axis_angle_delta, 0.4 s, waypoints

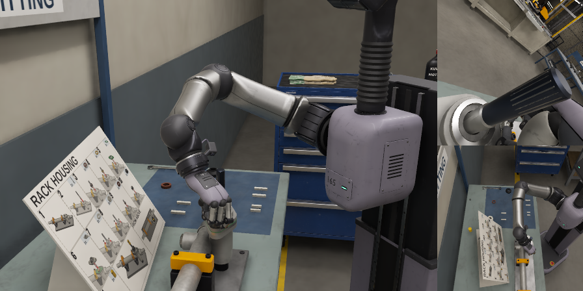R 443 28 136, 0 0 -100, -28 96 0, 0, tips 14 30 90, 16 45 91, 6 38 53, -8 36 47. Base. Camera 782 759 572, -41 -86 -31, -90 43 -1

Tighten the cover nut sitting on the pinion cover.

position: 0.0 -0.2 0.0; rotation: 0.03 0.06 -1.00 5.6; gripper: 0.1; thumb: 0.0 -0.1 0.0; index: 0.0 0.3 0.0; middle: 0.0 0.0 0.0; ring: 0.0 0.0 0.1
base: 0.0 0.0 0.0
